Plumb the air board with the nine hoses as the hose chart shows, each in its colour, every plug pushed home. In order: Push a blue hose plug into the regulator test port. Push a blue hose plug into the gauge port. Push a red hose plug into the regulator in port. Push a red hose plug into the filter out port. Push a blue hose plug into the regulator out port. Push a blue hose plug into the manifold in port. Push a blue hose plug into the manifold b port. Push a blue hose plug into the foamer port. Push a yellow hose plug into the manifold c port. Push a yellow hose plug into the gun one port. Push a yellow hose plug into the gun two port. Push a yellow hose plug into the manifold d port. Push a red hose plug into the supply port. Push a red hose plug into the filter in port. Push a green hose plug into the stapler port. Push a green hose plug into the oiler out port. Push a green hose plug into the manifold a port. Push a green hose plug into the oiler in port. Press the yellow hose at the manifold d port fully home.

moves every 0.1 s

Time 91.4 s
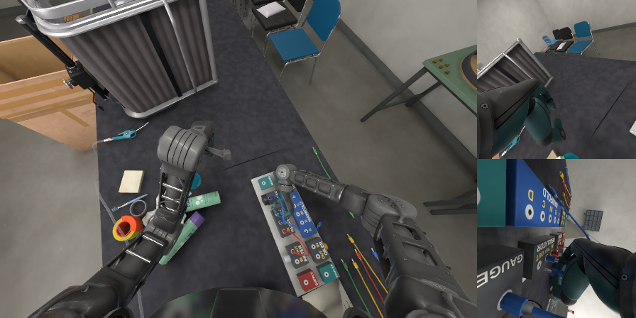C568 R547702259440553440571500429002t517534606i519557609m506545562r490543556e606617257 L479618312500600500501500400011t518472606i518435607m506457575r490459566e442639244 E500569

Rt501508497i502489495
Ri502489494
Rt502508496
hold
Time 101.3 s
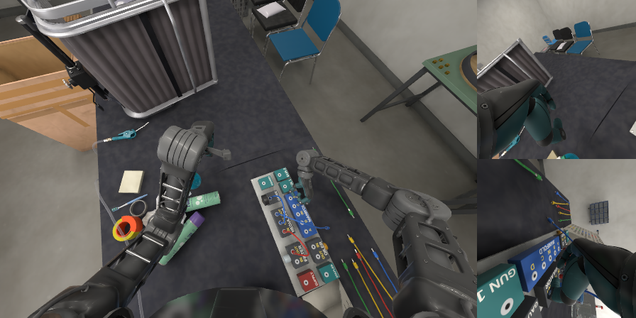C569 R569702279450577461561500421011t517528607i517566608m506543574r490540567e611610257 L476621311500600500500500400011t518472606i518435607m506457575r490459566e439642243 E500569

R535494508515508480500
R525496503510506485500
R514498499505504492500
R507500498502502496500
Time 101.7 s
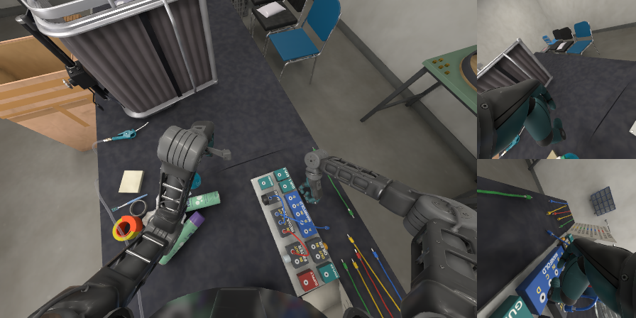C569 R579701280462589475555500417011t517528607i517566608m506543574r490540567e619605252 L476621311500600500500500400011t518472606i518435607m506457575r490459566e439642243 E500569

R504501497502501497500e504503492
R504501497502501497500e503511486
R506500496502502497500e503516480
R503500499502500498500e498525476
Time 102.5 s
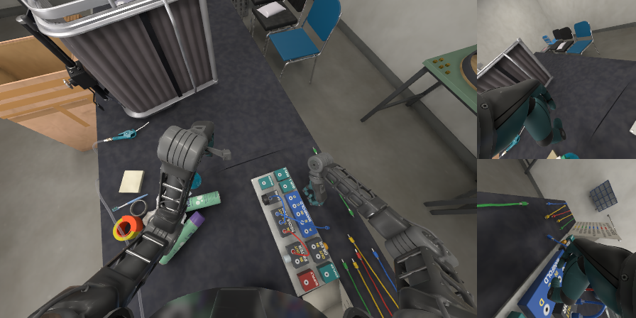C569 R585697278468593481552500414011t517528607i517566608m506543574r490540567e618618233 L478617311500600500499500400011t518472606i518435607m506457575r490459566e440638243 E500569

R511499497502503496500e502503490
R511500494502503495500e501506485
R518499484503505493500e498513467
R526500473504507492500e497515452
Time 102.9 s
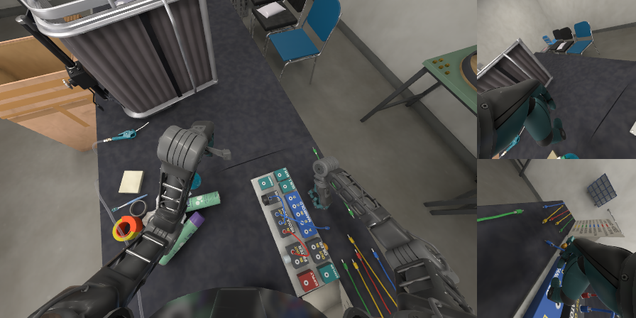C568 R594698275476596487547500412011t517528607i517566608m506543574r490540567e621622227 L479618312500600500501500400011t518472606i518435607m506457575r490459566e442639243 E500569

R530503463504509493500e498511445
R530508456503510493500e499506444
R526512452502509493500e495504444
R519514451502508493500e489504447
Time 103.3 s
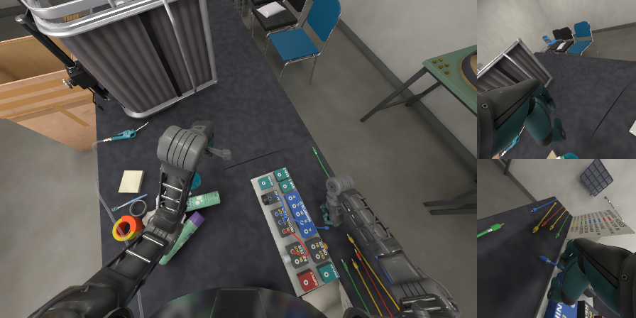C568 R605701260483598493536500407011t517528607i517566608m506543574r490540567e620625205 L479618312500600500501500400011t518472606i518435607m506457575r490459566e442639244 E500569

R513516457502507493500e485504454
R510517464502506493500e484504463
R506516476502504495500e487504477
R502515486501502497500
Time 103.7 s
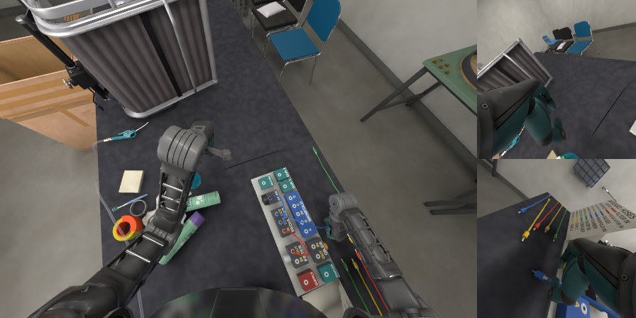C569 R607710244491600497528500404011t517528607i517566608m506543574r490540567e611629188 L476621311500600500500500400011t518472606i518435607m506457575r490459566e439642243 E500569

R500510494
hold
hold
hold
R501504501500503502500
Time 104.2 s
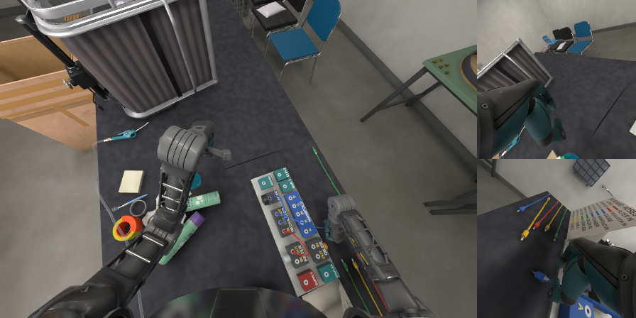C569 R607712243492600498527500404011t517528607i517566608m506543574r490540567e610630187 L476621311500600500500500400011t518472606i518435607m506457575r490459566e439642243 E500569

R501507502500507504500
R502508502499511507500
R502507502499514508500
R504507503499515509500
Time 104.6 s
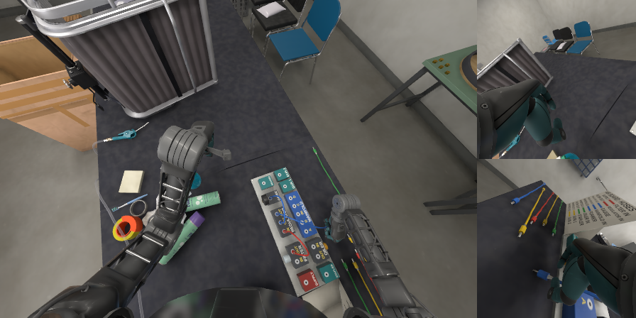C569 R607715243483599498513501401011t517528607i517566608m506543574r490540567e607632188 L476621311500600500500500400011t518472606i518435607m506457575r490459566e439642243 E500569

R504507503500516509500
R505507503500516510500
R505508502500515509500
R504510501500509506500
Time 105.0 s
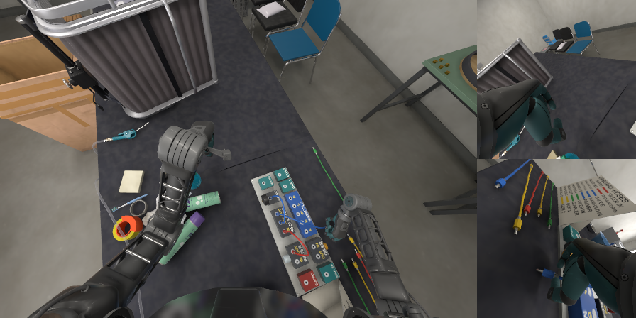C569 R608718245470595503491500400011t517528607i517566608m506543574r490540567e604635191 L476621311500600500500500400011t518472606i518435607m506457575r490459566e439642243 E500569

R503512500500504502500
R502512499
R502509500
R502505500
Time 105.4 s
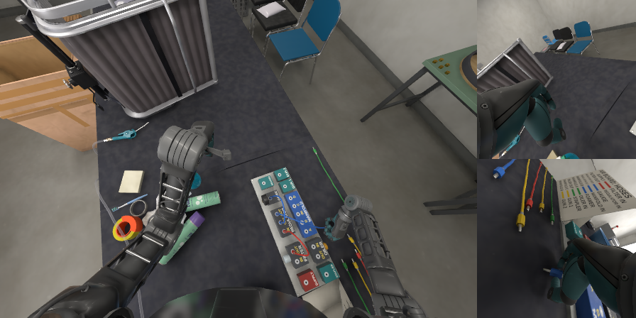C569 R609723245469595504487500401011t517528607i517566608m506543574r490540567e603636193 L476621311500600500500500400011t518472606i518435607m506457575r490459566e439642243 E500569

hold
hold
hold
hold
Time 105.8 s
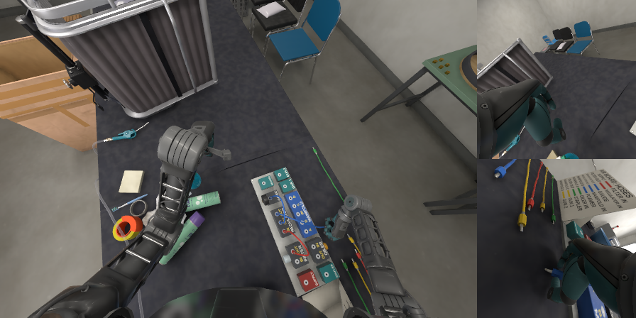C569 R610723245469595504488500401011t517528607i517566608m506543574r490540567e603636193 L476621311500600500500500400011t518472606i518435607m506457575r490459566e439642243 E500569

R499499501t500505500i500495500
R498499502
hold
Ri500495500
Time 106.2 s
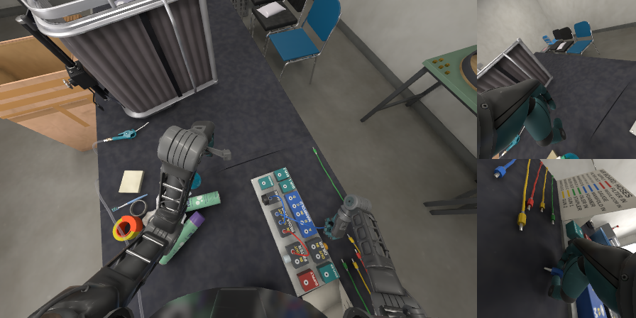C569 R609723245469595504488500401005t517533607i518562608m506543574r490540567e603636193 L476621311500600500500500400011t518472606i518435607m506457575r490459566e439642243 E500569

Ri500495500
Rt500498500i500499500
Rt501504496i501495496m500500498r500501498
Rt502512493i503489492m500500497r500500497
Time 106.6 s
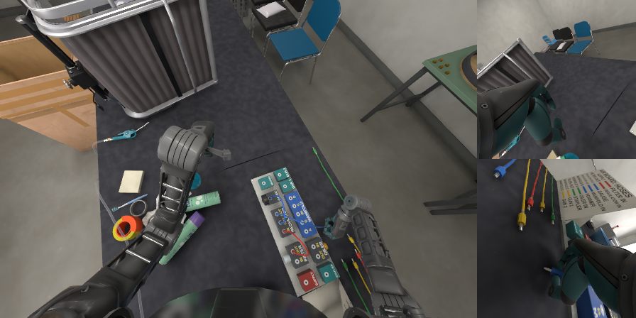C569 R609723245469595504488500401004t517532606i518560608m506543574r490540566e603636193 L476621311500600500500500400011t518472606i518435607m506457575r490459566e439642243 E500569

R500497500t502517490i503485490m500500497r500500497
R499493500t502515493i503486492m500500497r500500497
R500487500t502516493i502484492m500500497r500500497
R500483500m500500497r500500497
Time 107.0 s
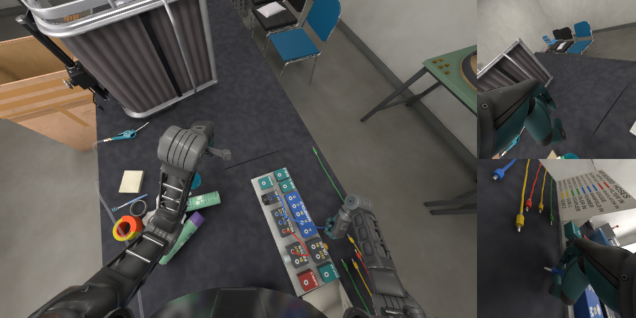C569 R609721245469595504488500401001t518535605i518558606m506543570r490540563e604636192 L476621311500600500500500400011t518472606i518435607m506457575r490459566e439642243 E500569

R501481500t502516492m500500497r500500497
R501483500t502516491m500500497r500500497e506495495
R501489500
Ri504484490m500500497r500501498
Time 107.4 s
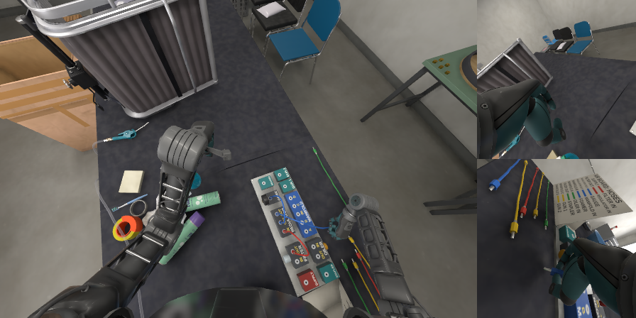C569 R609714245469595504488500401001t518535605i518558608m506544566r490540559e605634190 L476621311500600500500500400011t518472606i518435607m506457575r490459566e439642243 E500569

hold
hold
R498494502500500503500m500501498r500501499
R494488504500500505500
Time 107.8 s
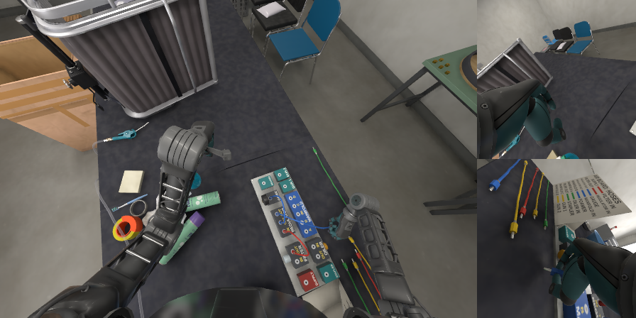C569 R609713245468595504488500401001t518535605i518558608m506544564r490541557e606634190 L476621311500600500500500400011t518472606i518435607m506457575r490459566e439642243 E500569

R489483508501501510500
R484481510502503515500r499501499e503499503
R479479513503504521500e510494504
R475477514504505525500e513492505
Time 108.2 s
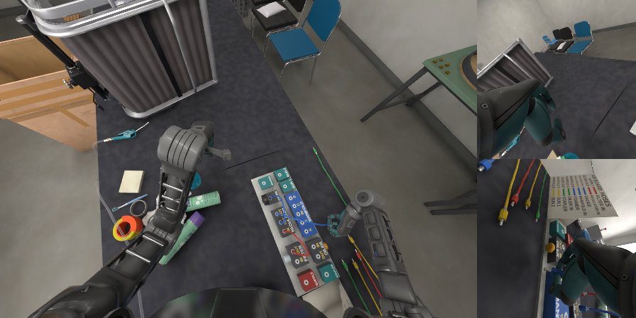C568 R603704249450586508485500401001t518535605i518558608m506545563r490543556e608632190 L477620311500600500500500400011t518472606i518435607m506457575r490459566e440641242 E500569

R469480516505506526500e512493506
R462485517505506525500e511493506
R456492517505507520500e509494504
R453499516504509515500e506496503
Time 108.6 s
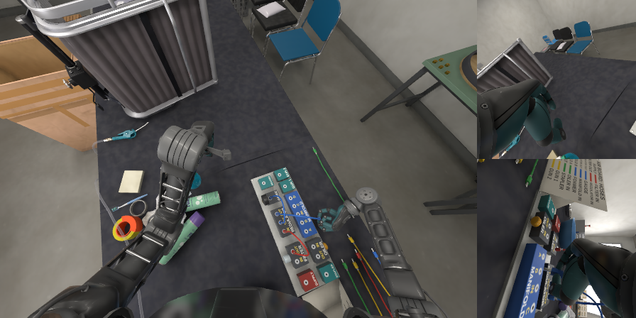C568 R590695258426565518477500403001t518535605i518558608m506545563r489543556e615628195 L479618312500600500501500400011t518472606i518435607m506457575r490459566e442639243 E500569

R457508512503508511500e503498504
R466515509502506509500e498503506
R478517507502504506500
R487515505502502504500
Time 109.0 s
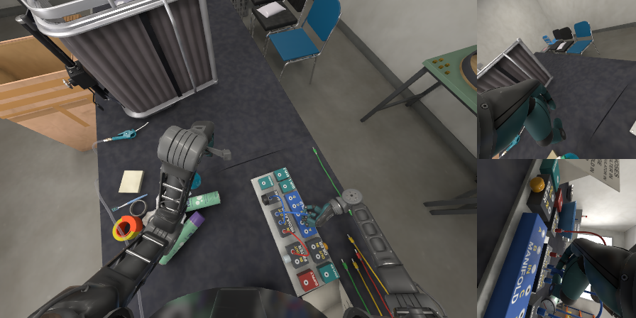C568 R575699262420554526468499405001t518535605i518558608m506545563r489543556e614629197 L479618312500600500501500400011t518472606i518435607m506457575r490459566e442639244 E500569

R494508502
R498503501
hold
hold
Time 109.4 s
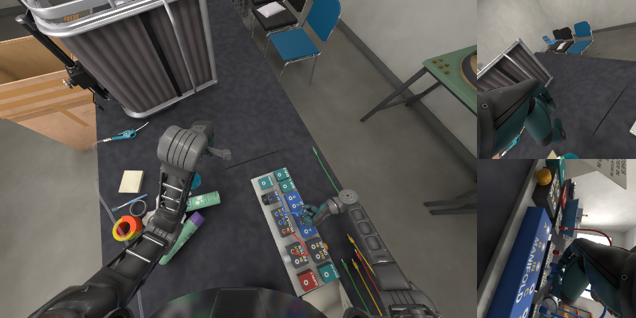C568 R574701263419553527468500405001t518535605i518558608m506545563r489543556e613630198 L479618312500600500501500400011t518472606i518435607m506457575r490459566e442639244 E500569

R500506500
R501510499
R500510499
R500506500
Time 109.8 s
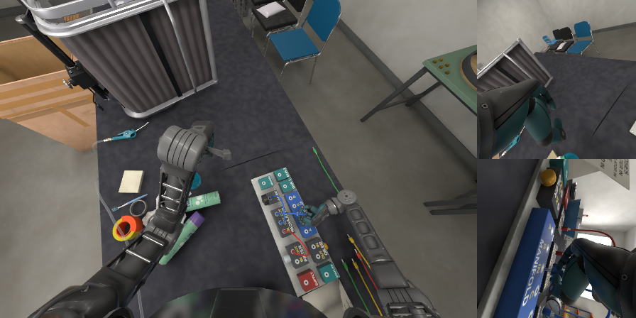C568 R574704263419553527468500405001t518535605i518558608m506545563r489543556e612631199 L479618312500600500501500400011t518472606i518435607m506457575r490459566e442639244 E500569

R500504500
R501504500
R502504498
R504503499
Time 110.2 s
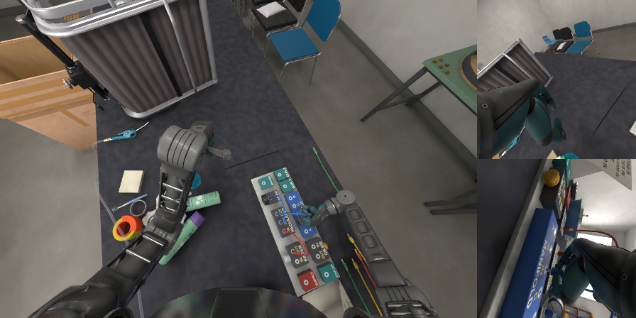C568 R574706263419552527468500405001t518535605i518558608m506545563r489543556e612631200 L479618312500600500501500400011t518472606i518435607m506457575r490459566e442639244 E500569

R504503499
Rt502517491i504482489
R502502500500501499500
hold
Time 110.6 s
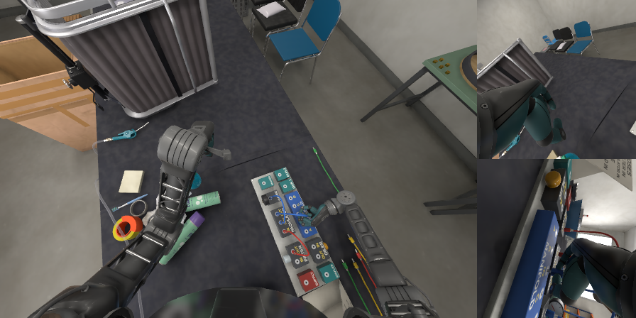C568 R572708261420553528467500406001t517535606i518558608m506545563r489543556e609633198 L477620311500600500500500400011t518472606i518435607m506457575r490459566e440641242 E500569

hold
hold
R502501501
R503502501
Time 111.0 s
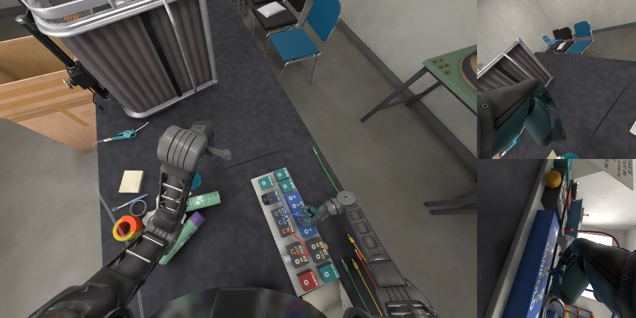C568 R572709261420553528467500406001t517535606i518558608m506545563r489543556e609633198 L477620311500600500500500400011t518472606i518435607m506457575r490459566e440641242 E500569

R503506500
R503510498
R503511498
R502511498
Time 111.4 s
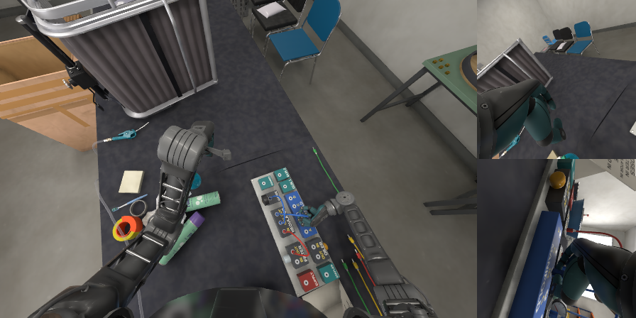C568 R575709262420552528467500406001t516535605i518559609m506545563r489543556e611632201 L479618312500600500501500400011t518472606i518435607m506457575r490459566e442639243 E500569

R502509498
hold
hold
hold
R501502499
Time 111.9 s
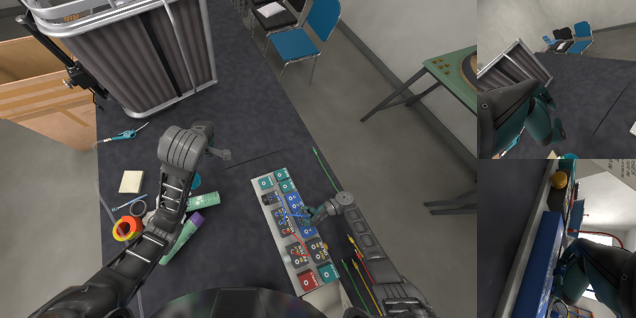C568 R575709262420553528467500406001t515536605i518559609m506545563r489543556e611632201 L479618312500600500501500400011t518472606i518435607m506457575r490459566e442639243 E500569

R501499500
R501498501
hold
hold
Rt504515492i504483489m500500501
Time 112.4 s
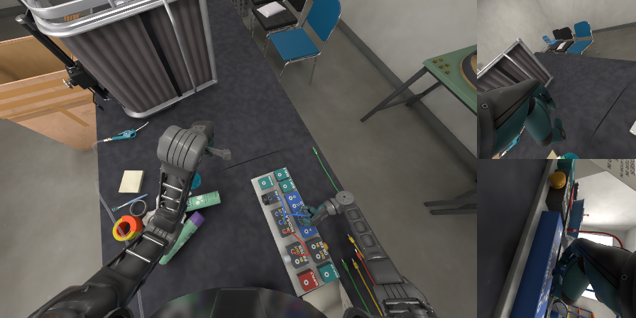C568 R573711261420553528467500406001t516536605i518559609m506545563r489543556e608634199 L477620311500600500500500400011t518472606i518435607m506457575r490459566e440641242 E500569

Rt503507496i502492494m500499505r501499504
Rt502497501i500503498m500500506r501498508
Rt501493501i499507499m500498508r500499507
Rt501492501i499507499m500500507r500499507
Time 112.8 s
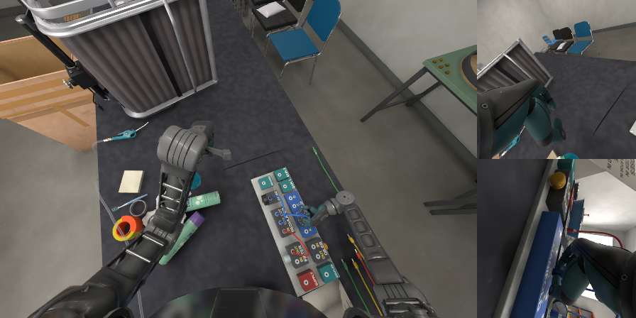C568 R575709263420553528467500406004t518533606i518562608m506544569r490541562e611632201 L479618312500600500501500400011t518472606i518435607m506457575r490459566e442639244 E500569

Rt500494501r500499506
Rt500498500i500502500m500501503r500499506
Ri500499500
hold
Ri500499500
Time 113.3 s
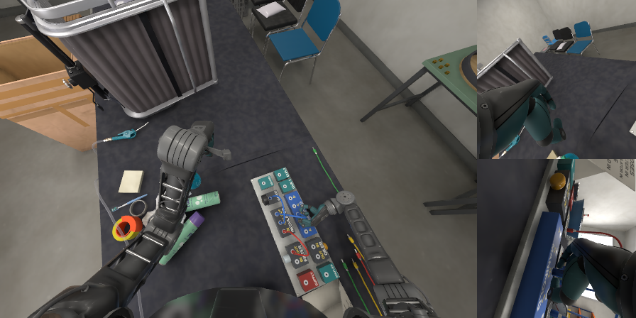C568 R576709263420553528467500406012t518528606i517566607m506544574r490540568e611632201 L479618312500600500501500400011t518472606i518435607m506457575r490459566e442639244 E500569

Rr500501501
Rr500501500
hold
R502498498r500500499
R508494496
R519490493
R531486490500500500500r500500499
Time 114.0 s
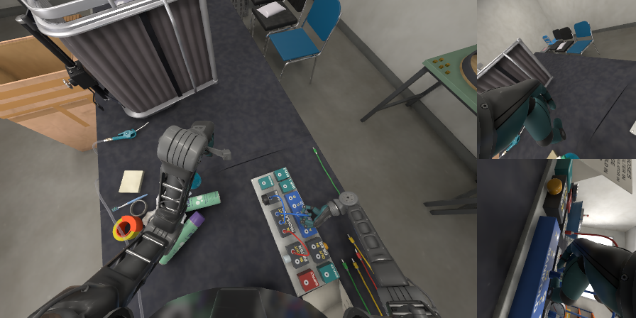C568 R576709260420553528467500406012t518528606i517566607m506544574r490540567e610632198 L477620311500600500500500400011t518472606i518435607m506457575r490459566e440641242 E500569

R544487486e525478497
R555490483e524479500
R562494481499497497500e520481503
R561496479498493493500
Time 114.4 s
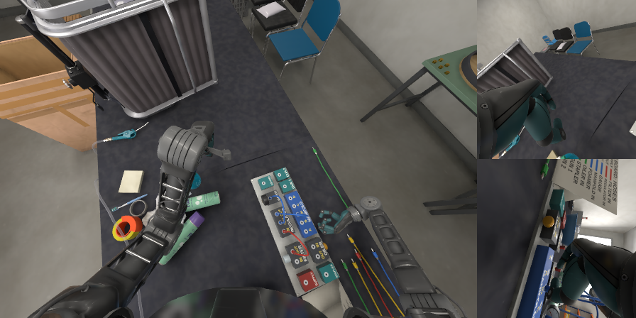C569 R597705253420554527468500405012t518528606i517566607m506544574r490540566e618625197 L476621311500600500500500400011t518472606i518435607m506457575r490459566e439642243 E500569

R559498480497488489500
R557499482496485485500
R554500483497482483500
R551502481498480481500
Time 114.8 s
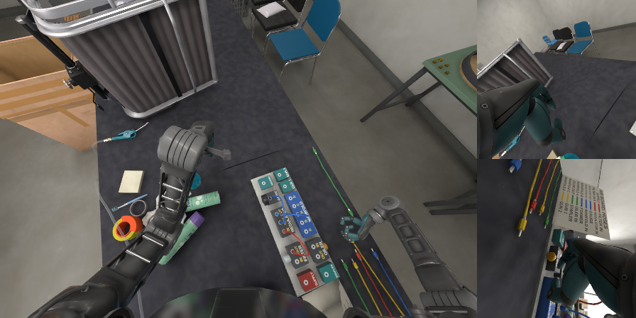C569 R620705245428569510487500401012t518528606i517566607m506544574r490540566e626617201 L476621311500600500500500400011t518472606i518435607m506457575r490459566e439642243 E500569

R548503479499479480500
R545502478500478480500
R543502478502477479500
R542503479504476479500
